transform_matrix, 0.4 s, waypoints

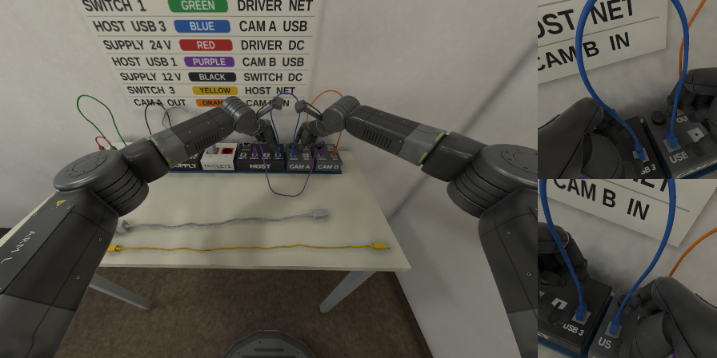R 713 -103 89, 2 35 -93, 100 -2 1, 20, tips 15 21 124, 17 70 125, 6 43 71, -10 41 62, -22 40 56. L 716 -21 99, 3 -45 -89, -100 -1 -3, 20, tips 15 -23 125, 15 -71 125, 6 -44 74, -10 -40 65, -22 -40 59. Base. Head 0 35. Camera 166 -1 467, 71 0 -70, 0 -100 0
right matrix: 0.019 1.000 0.015 0.713 0.935 -0.023 0.355 -0.103 0.355 0.008 -0.935 0.089; gripper: 0.020; thumb: 0.015 0.021 0.124; index: 0.017 0.070 0.125; middle: 0.006 0.043 0.071; ring: -0.010 0.041 0.062; little: -0.022 0.040 0.056
left matrix: -0.009 -1.000 0.029 0.716 -0.893 -0.005 -0.450 -0.021 0.450 -0.030 -0.892 0.099; gripper: 0.020; thumb: 0.015 -0.023 0.125; index: 0.015 -0.071 0.125; middle: 0.006 -0.044 0.074; ring: -0.010 -0.040 0.065; little: -0.022 -0.040 0.059
base: 0.000 0.000 0.000
head: 0.002 0.611

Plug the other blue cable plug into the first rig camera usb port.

right matrix: 0.019 1.000 0.014 0.693 0.934 -0.022 0.356 -0.116 0.356 0.006 -0.935 0.156; gripper: 0.019; thumb: 0.016 0.023 0.124; index: 0.015 0.070 0.125; middle: 0.007 0.044 0.074; ring: -0.010 0.042 0.064; little: -0.022 0.040 0.059
left matrix: -0.009 -1.000 0.028 0.694 -0.893 -0.004 -0.451 -0.010 0.451 -0.029 -0.892 0.166; gripper: 0.019; middle: 0.006 -0.044 0.075; ring: -0.010 -0.040 0.066
